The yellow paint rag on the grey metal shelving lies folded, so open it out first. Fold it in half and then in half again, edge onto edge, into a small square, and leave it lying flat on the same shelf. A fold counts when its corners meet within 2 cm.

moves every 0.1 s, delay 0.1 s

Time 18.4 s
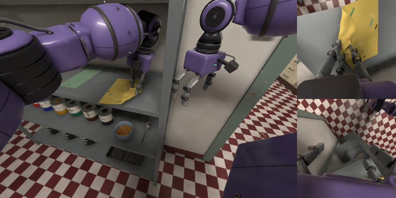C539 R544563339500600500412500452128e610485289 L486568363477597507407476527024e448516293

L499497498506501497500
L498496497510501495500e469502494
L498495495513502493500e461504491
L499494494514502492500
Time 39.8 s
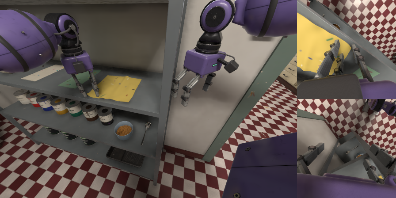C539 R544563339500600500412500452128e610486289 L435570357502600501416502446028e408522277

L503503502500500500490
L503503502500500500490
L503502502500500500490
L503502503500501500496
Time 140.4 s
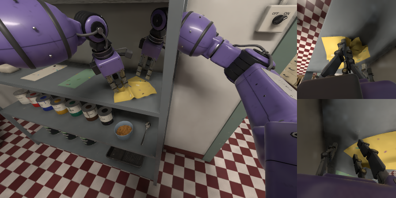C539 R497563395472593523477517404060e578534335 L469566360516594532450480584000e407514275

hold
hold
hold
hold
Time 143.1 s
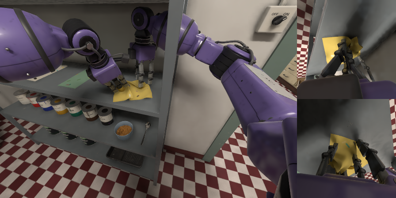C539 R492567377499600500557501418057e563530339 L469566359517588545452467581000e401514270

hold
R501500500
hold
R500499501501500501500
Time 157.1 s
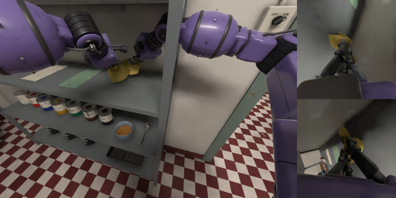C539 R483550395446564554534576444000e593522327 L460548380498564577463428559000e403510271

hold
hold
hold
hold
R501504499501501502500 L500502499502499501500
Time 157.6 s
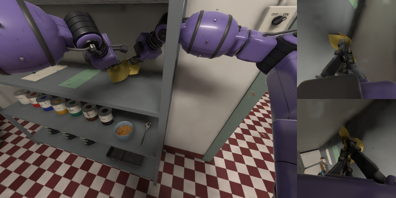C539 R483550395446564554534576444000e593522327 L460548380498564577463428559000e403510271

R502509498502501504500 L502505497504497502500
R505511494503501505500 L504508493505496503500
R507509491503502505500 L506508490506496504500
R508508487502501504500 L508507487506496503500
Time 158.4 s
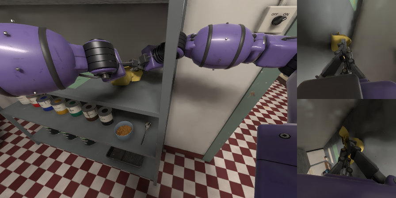C539 R488557387441557558525581447000e603520319 L466554371487552584465418546000e404513272

hold
hold
hold
hold
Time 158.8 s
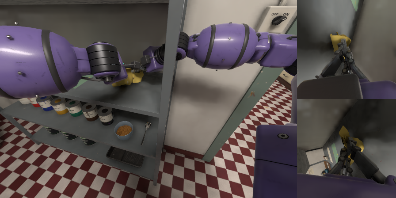C539 R489557386441557557526580446000e603519318 L466555370486553584465418546000e404513273

hold
hold
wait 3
R504503496499499502500 L502503495
R507505491499498504500 L505506490
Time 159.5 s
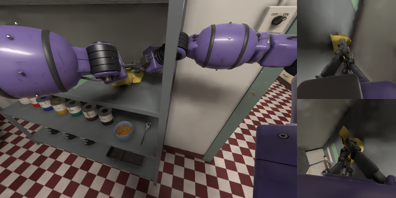C539 R489558385440557556525580446000e604519317 L467555369486553584465418546000e404513273

R509504487498498504500 L508507486
R511503485497498503500 L509508485e501500500
R511503486497498502500 L508510486499500500500e503498501
R510503489497498502500 L507509488498500500500e502501503
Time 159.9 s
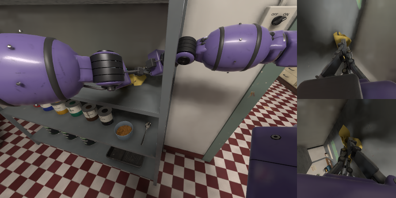C539 R493559379436556553523579444000e609514312 L471559363487553584465418546000e404514273

R506502494 L504506493e501502502
hold
R501500500
hold
R502499501501500501500
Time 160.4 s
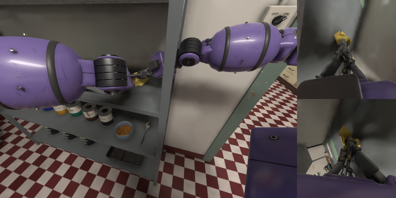C539 R494560377435556551523579443000e610513310 L472560362487554583465419547000e405514274

R500496503506498503500 L496497502499500501500
R499493506511497504500 L494493505499501503500
R498493508514496505500 L493491507500502504500
R496493509515496506500 L492491508501501503500
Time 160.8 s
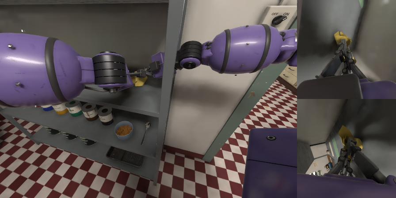C539 R493558379431547555521586453000e611512309 L471558363487554583468418548000e405512273

R496495509515496505500 L491493509501500502500
R496496510515496505500 L491494509500501502500
R496497510515497505500 L492494509
R496499509514498504500 L493495509500500502500
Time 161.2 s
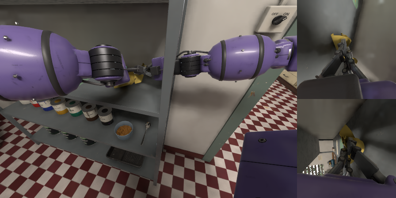C539 R491556383424527560517596478000e610515310 L468554367487553584472417548000e404511272

R497499506510498503500e500515504 L494497506
hold
R501500501501500501500 L498498501500500500500
hold
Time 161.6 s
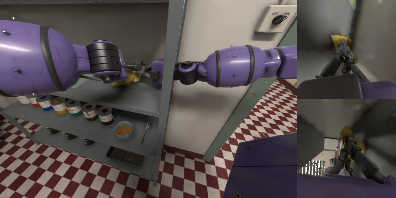C539 R490556385423520560515598487000e610519311 L467553369487553584473417548000e405511272

hold
L498500500
hold
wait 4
R503504498502500502500 L499502497
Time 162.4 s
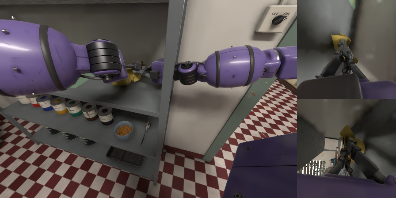C539 R490556385423519561514598487000e610519312 L467553369487553584473417548000e405511272

R505507495503500505500 L502504494
R507506491503500505500 L504506491
R508505488502499503500 L505509488
R509504485499498500500 L506511485499500500500e502500501
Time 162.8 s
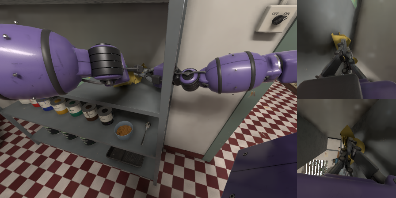C539 R492558381422513561509599491000e612519310 L470556365487553584473417548000e404512273

R510503486497498498500 L508512485498500500500
R507502491 L505507491
L500504497
hold
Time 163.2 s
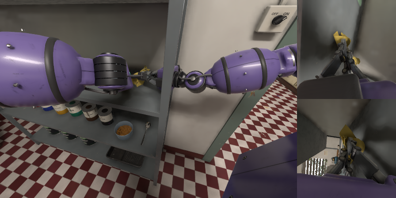C539 R495559377421516559511599489000e612512307 L472559361487554583473417549000e405512273

hold
hold
R501495502506499499500 L497498501499501504500
R500492503512498498500 L496497502499504507500
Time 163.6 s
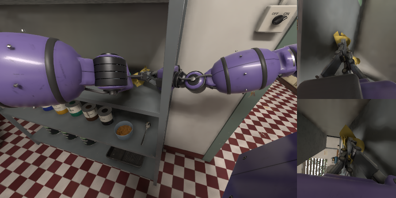C539 R495559377421514559512599492000e612512307 L472559361487554583476417550000e406511273

R499492503515498498500 L496497503498505508500
R499492503515499498500 L496497503498505509500
R499493504515499498500 L497497503499505509500
R499496503515499498500 L497498502499504507500
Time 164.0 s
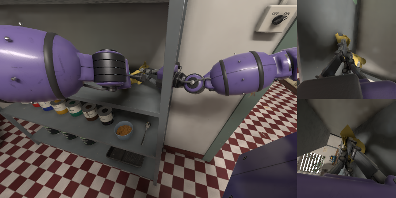C539 R494555378420504560516598515000e612516308 L471557362487554583491416553000e406508273

R500498501509500499500 L497499501499502504500
R501499500503500500500 L498500501499501502500
L499500500
hold
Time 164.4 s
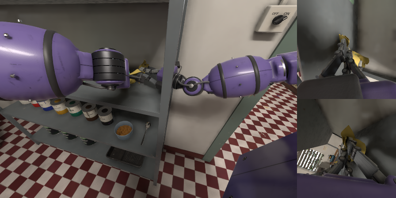C539 R494555378420500560517596523000e612518309 L471557363487554583495416554000e406507272

R500500501
hold
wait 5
R501500499
R502502497499499499500 L500503498
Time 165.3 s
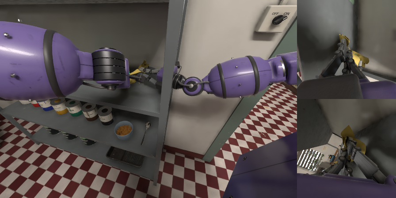C539 R494555378420500560517596523000e612518309 L471557363487554583495416554000e406507272

R503504496498499499500 L502506495
R505505494495499498500 L503508492499500499500
R506507492493498497500 L503509492498500498500
R506507492491498496500 L503509492497500497500
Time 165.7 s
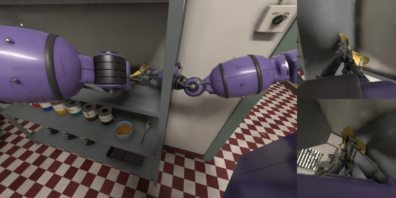C539 R496557376419505558519597518000e612512307 L473560360488555582494417555000e406509273

R505507493489498496500 L503509493497500497500
R504504496492499497500 L501506496498500498500
L499503498
R501500500
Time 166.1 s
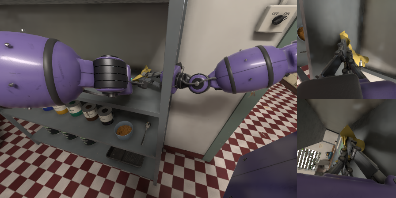C539 R497559374419516556524597507000e612507305 L474562358490558581492418557000e405510273

L497501500499499500500
hold
hold
L498501500
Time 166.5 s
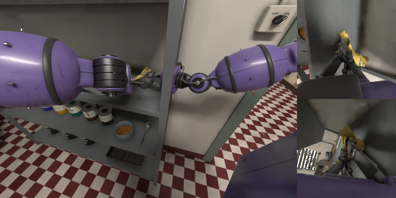C539 R497560374419516556524597507000e612507305 L474562358490558581491419558000e405510273

hold
R499496502505499499500 L497500502500500501500
R497491504510498498500 L496499505499502503500
R496488506513498497500 L495499507499502505500e502494500
R495488506516499495500 L496499507499501505500e504492501
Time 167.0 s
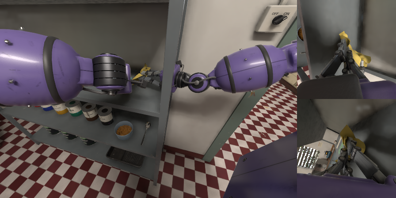C539 R496557375418512556527594519000e612509306 L473562360490558581496419558000e406509273

R496490505517500493500 L497499506499501505500
R496492505516500492500 L496499506499502506500
R495493505516500492500 L496499506499502506500
R496496505515501493500 L497500506499501506500
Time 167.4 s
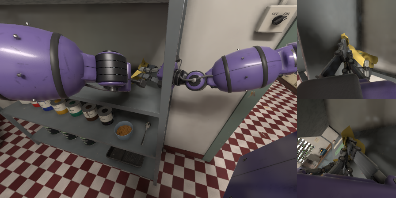C539 R494553377419507558537583542000e612512307 L472561362487558580504420559000e408507274

R498498503510501495500 L499500504499501504500
L500500501
R499499499501500500500
hold
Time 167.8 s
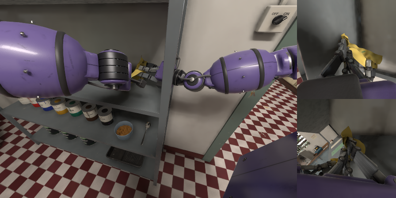C539 R494553378420505560541577549000e612515308 L472561363486559580507420560000e409506274

hold
hold
hold
hold
hold
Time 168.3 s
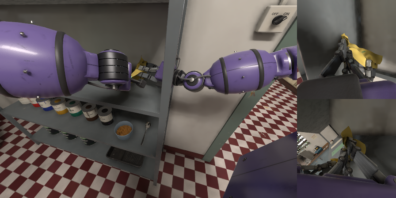C539 R493553378420505560541577549000e612515308 L472561363486559580507420560000e409506274

R502504499498499497500 L500503499
R503509498496498495500 L501506497
R503511497494498494500 L501507495500500499500
R504511497492499494500 L501507495500501498500
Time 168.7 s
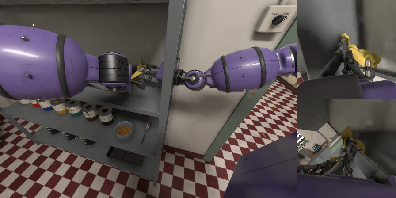C539 R494556377419513557545577545000e612511307 L472563362486559580507420560000e408507274

R504511496491500493500 L501507495500500497500
R504511496489500493500 L500506495499499497500
R504509497487501494500 L500505495499499496500
R503507497488502495500 L501503496500499495500
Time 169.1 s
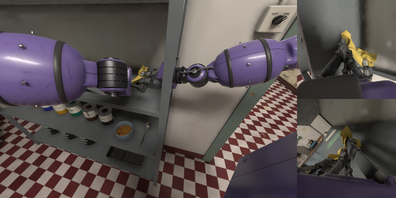C539 R496561376422530554552579532000e611506305 L473566360489560579503420560000e406509273

R501504498492501497500 L499502497
L498501499500499499500
R501500501
hold
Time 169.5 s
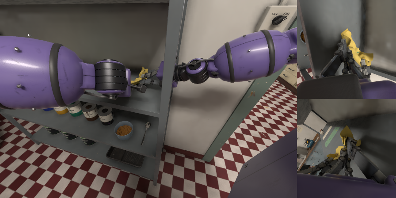C539 R496562375423536553555580526000e609502305 L473566359490560580500420560000e406510273

hold
hold
R501504501497501499500 L498503500500499501500
R501508501493502498500e494492502 L498505500
R501509501489504498500e489485502 L498506499500498500500
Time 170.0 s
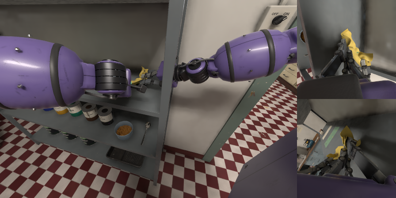C539 R496563375424538552556580522000e608501305 L473567359490560580500420560000e406511274

R501508500487505499500 L498504499500497498500
R501508499485507500500 L499503498500496496500
R501507500484508502500 L499501499500496495500
R501504501490505502500
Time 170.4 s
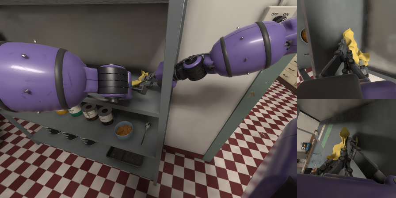C539 R496567375429549550557582501000e601493306 L473569359489560579494420560000e406513274

hold
hold
hold
hold
hold
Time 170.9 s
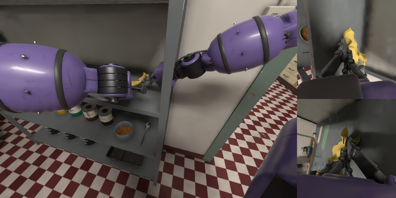C539 R496567375429551549556583494000e601492306 L473569359489560579492420560000e406513274

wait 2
Re504505500
Re506508500
Re506509501
Re508509500
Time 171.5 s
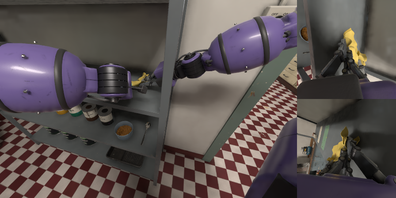C539 R496567375429551549556583494000e603494306 L473569359489560579492420560000e406513274

Re506510501
Re507511501
Re508513501
Re508514501
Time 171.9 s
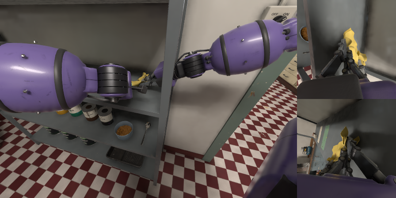C539 R496567375429551549556583494000e606499306 L473569359489560579492420560000e406513274

Re509517501
Re511521501
Re511521501
hold
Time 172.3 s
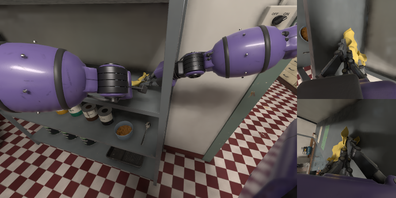C539 R496567375429551549556583494000e610507307 L473568359489560579492420560000e406513274

hold
hold
R501503500493504502500e503513502 L499501500501499499500
R501504500487508504510e505521504 L499501500501498499510
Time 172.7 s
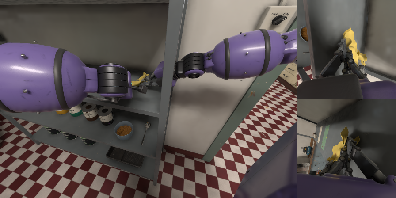C539 R497567375429551549556583493000e611510307 L473569359489560579492420560000e406513274

R501503501485509503500e504521505 L499500500
R501501501487508501520 L499499499500499500520
R500499500490506500500
R501499499493504499522 L499499499499500500522
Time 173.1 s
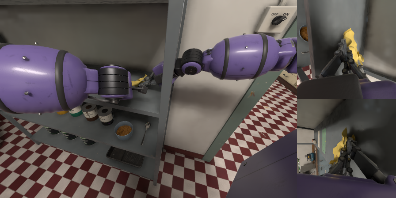C539 R497568375433559546550581469000e612518309 L473569359488560579490420559000e406514274

R500499499496501498500 L500498500
R500499500498500498500
R500500500498500498500 L500499499500501500500
R500499500498500498500 L501499499501502500500
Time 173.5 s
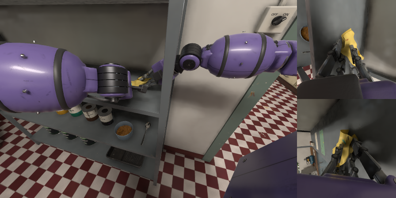C539 R497568375436563544551578463022e612521310 L473568358489560579490420560022e406513274

R502498499498499498500 L500498497501503499500
R504497498498498497500 L499497495500505500500
R507493496498497496500 L499494491499508500500
R510490495497495496500 L499491488498510500500
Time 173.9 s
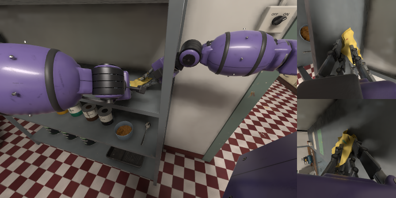C539 R498567374438567540555574462022e611518310 L473567357494560580494420560022e402512270

R512489495497494497500 L498489484497511499500e482488478
R513488496498495498500e495454483 L497488482497512499500e480487474
R513487498499496499500 L495488482498512499500e480489473
R512488500499496500500 L494489485498511500500
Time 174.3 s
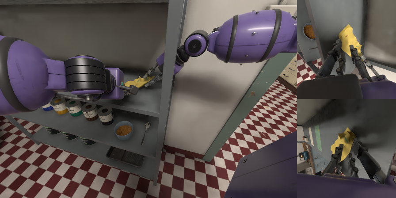C539 R503561372438571533561571464022e610501303 L472562349508563578504422563022e393507260

R508495501 L496494492498507500500
R503499501500499500500
hold
R500500500
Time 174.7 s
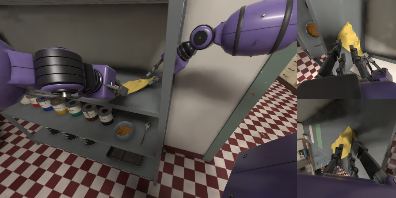C539 R506559372436571531562571466022e610499302 L470560346515564575509423563022e391506256

hold
L500500499
R503503499500499501500
R508505497501498502500
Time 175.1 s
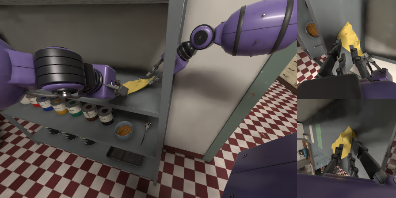C539 R506559372436570531562571466022e610499301 L470560346515564575509423564022e391506256

R512504496500496502500
R515503496500495502500
R516503497499495502500
R515501497498495501500
